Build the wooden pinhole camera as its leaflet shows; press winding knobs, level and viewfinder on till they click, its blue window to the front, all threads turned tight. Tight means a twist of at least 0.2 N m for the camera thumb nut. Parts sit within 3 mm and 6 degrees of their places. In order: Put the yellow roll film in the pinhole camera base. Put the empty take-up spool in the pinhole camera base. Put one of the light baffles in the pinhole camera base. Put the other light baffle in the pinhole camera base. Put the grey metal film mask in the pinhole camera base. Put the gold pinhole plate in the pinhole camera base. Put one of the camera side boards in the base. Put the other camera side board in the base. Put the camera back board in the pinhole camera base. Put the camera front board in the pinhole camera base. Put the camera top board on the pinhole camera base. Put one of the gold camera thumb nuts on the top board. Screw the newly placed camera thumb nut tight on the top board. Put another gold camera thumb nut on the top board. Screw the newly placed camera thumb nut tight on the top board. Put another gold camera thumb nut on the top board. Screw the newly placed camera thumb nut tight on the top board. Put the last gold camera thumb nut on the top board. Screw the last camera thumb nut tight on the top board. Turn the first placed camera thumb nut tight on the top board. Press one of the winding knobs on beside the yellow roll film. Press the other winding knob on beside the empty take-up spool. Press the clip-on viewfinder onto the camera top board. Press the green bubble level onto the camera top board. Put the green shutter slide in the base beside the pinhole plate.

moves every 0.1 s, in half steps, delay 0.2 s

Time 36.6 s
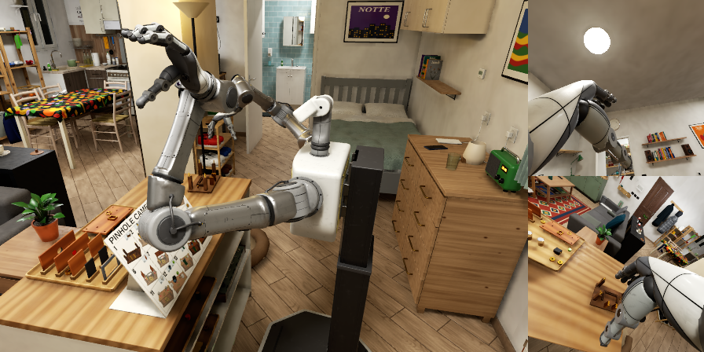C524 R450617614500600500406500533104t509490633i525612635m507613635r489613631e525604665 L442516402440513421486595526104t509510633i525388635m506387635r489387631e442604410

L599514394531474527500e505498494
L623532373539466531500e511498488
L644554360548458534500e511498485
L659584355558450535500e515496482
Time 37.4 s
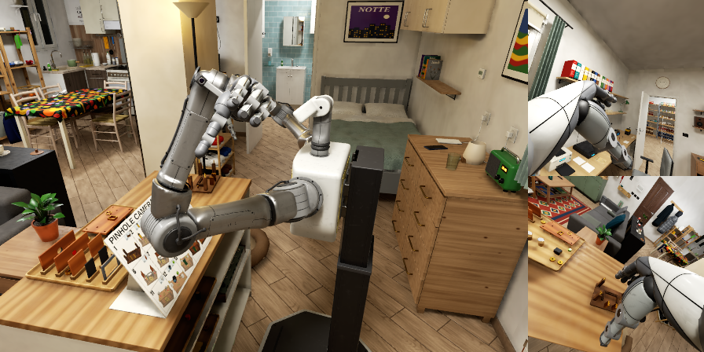C524 R451617614500600500405500533104t509490633i525612635m507613635r489613631e525605665 L486534359468540414438559551104t509510633i525388635m506387635r489387631e446602405

L626676444579454508500e516504481
L607668464577460502500e515506482
L587654481574466497500e515510482
L568634492568474496500e511506488
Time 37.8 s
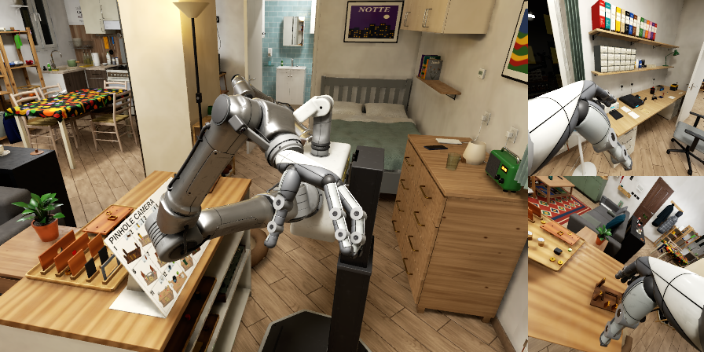C524 R451617614500600500405500533104t509490633i525612635m507613635r489613631e525605665 L516570342487577438415524547104t509510633i525388635m506387635r489387631e450602401

L550614499560482495500e509510489
L538592503550488495500e509510489
L529568504540494494500e505504494
L519546503528496495500
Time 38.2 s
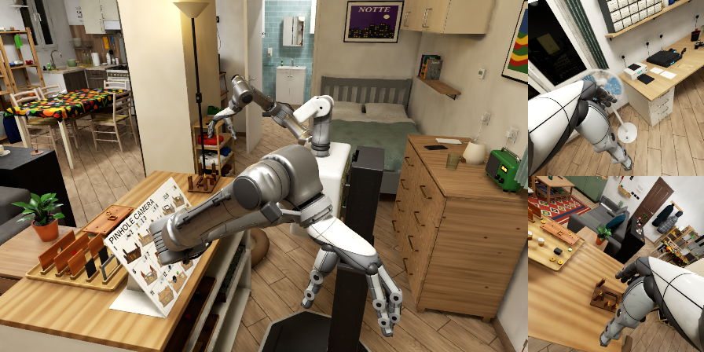C524 R450617614500600500406500533104t509490633i525612635m507613635r489613631e525605665 L530599341496598478407505537104t509510633i525388635m506387635r489387631e453603397

L509524503517498496500
L505508504
hold
hold
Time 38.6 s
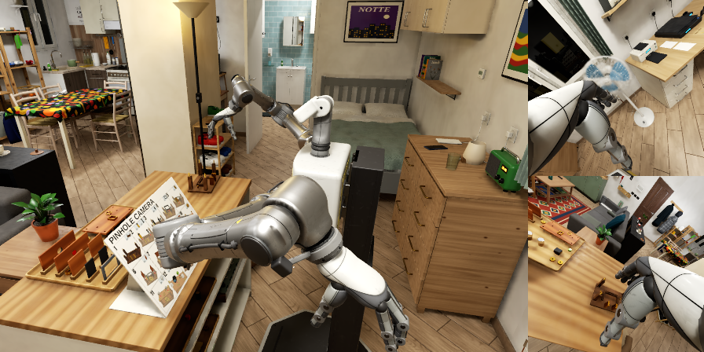C524 R451617614500600500406500533104t509490633i525612635m507613635r489613631e525605665 L534610342500600499406500534104t509510633i525388635m506387635r489387631e454604396

hold
L503500500
hold
B500501496
B499502490
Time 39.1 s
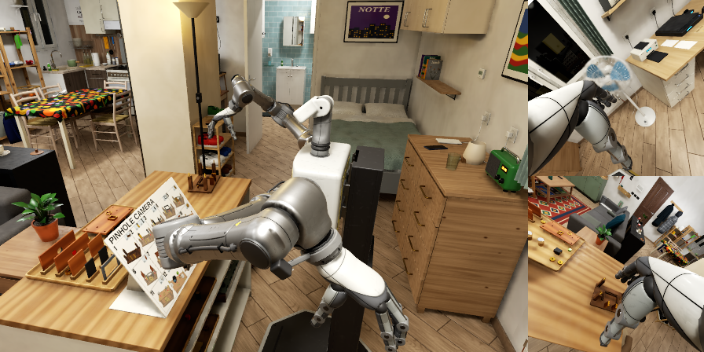C524 R450617614500600500406500533104t509490633i525612635m507613635r489613631e525605665 L534610342501600500406501534104t509510633i525388635m506387635r489387631e454604396

B498503483
B497504477
B496505470
B496506464
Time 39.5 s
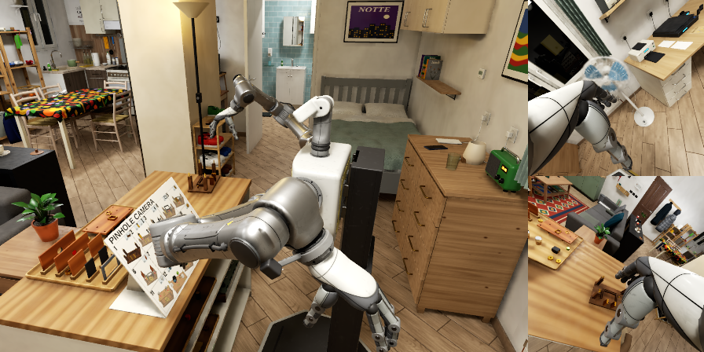C524 R453617616500600500406500535104t509490633i525612635m507613635r489613631e529605665 L530610342501600500407501537104t509510633i525388635m506387635r489387631e451604398

B495507457
B495508451
B494510446
B493511441
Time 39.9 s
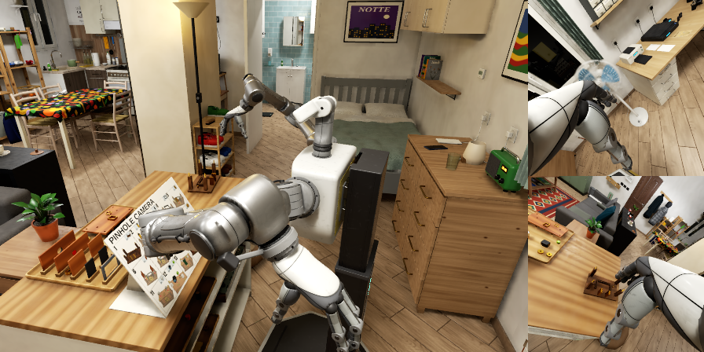C524 R465617623500600500410500544104t509490633i525612635m507613635r489613631e545605665 L514610343501600500411501546104t509510633i525388635m506387635r489387631e441604407

B492512435
B492512430
B492513426
B492513423
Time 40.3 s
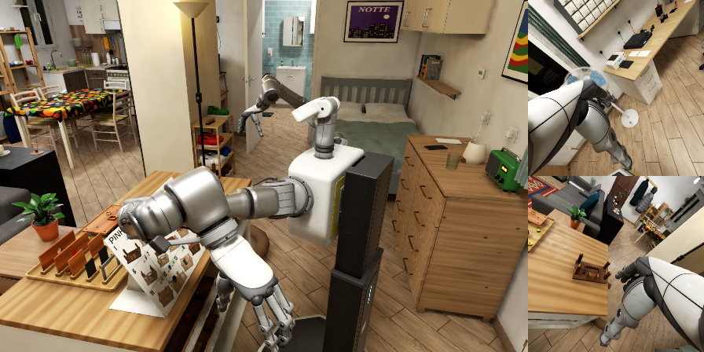C524 R485617632500600500419500558104t509490633i525612635m507613635r489613631e571605660 L488610348501600500420501560104t509510633i525388635m506387635r489387631e426604423

B492514419
B491515416
B491516414
B490516412
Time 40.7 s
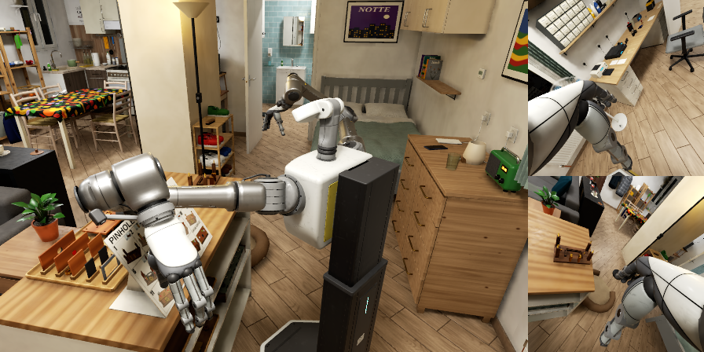C524 R514617639500600500433500575104t509490633i525612635m507613635r489613631e604605648 L455610362501600500435501576104t509510633i525388635m506387635r489387631e411604448

L503498498 B490516410
B490516409
B491516409
B491516409
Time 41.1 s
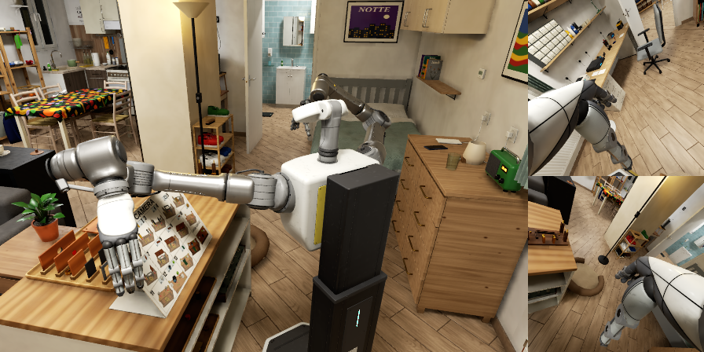C524 R548617639500600500454500589104t509490633i525612635m507613635r489613631e637605625 L422610385501600500456501590104t509510633i525388635m506387635r489387631e401604479

B491516411
B490516412
B490516413
B491515415
